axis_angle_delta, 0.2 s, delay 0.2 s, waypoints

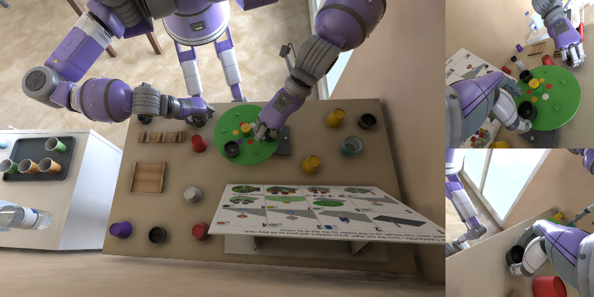R 362 -73 23, 0 0 -100, -17 99 0, 40, tips 15 18 124, 24 73 125, 6 74 125, -10 41 62. L 499 131 110, 2 -1 -100, -50 86 -2, 61, tips 15 -9 124, 24 -84 126, 6 -85 125, -10 -40 66. Camera 782 16 721, -39 -4 -92, 20 97 -13

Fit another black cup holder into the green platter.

right position: 4.9 4.1 9.0; rotation: 0.02 -0.02 1.00 6.1; gripper: 2.6; thumb: 0.1 2.0 -0.5; index: -0.1 -1.1 -0.2; middle: 0.0 -1.1 -0.3; ring: 0.0 0.1 -0.5
left position: 0.1 10.2 2.0; rotation: 0.01 0.02 1.00 21.7; gripper: 7.3; thumb: 0.0 0.6 0.0; index: 0.0 -0.6 0.0; middle: 0.0 -0.6 0.0; ring: 0.0 0.0 0.0
